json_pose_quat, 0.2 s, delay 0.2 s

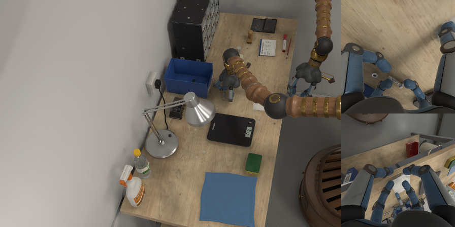R 431 -86 71, 26 36 -90, 79 45 41, 42, tips 0 -31 179, 31 0 179, 0 31 179, -31 0 179. L 761 -92 -1, -3 0 -100, -100 -8 3, 150, tips 0 135 166, 34 0 132, 0 -35 132, -34 0 132. Camera 495 1227 1710, 26 -53 -81, -95 -28 -13
{"right": {"position": [0.431, -0.086, 0.071], "rotation": [0.025, 0.472, 0.851, 0.227], "gripper": 0.042, "thumb": [0.000, -0.031, 0.179], "index": [0.031, 0.000, 0.179], "middle": [0.000, 0.031, 0.179], "ring": [-0.031, 0.000, 0.179]}, "left": {"position": [0.761, -0.092, -0.001], "rotation": [0.009, 0.736, -0.677, -0.011], "gripper": 0.150, "thumb": [0.000, 0.135, 0.166], "index": [0.034, 0.000, 0.132], "middle": [0.000, -0.035, 0.132], "ring": [-0.034, 0.000, 0.132]}}

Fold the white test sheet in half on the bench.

{"right": {"position": [0.425, -0.094, 0.047], "rotation": [-0.052, 0.487, 0.800, 0.347], "index": [0.031, 0.000, 0.178], "ring": [-0.031, 0.000, 0.178]}, "left": {"position": [0.760, -0.093, 0.024], "rotation": [0.000, 0.738, -0.675, -0.003], "gripper": 0.147, "thumb": [0.000, 0.133, 0.168]}}
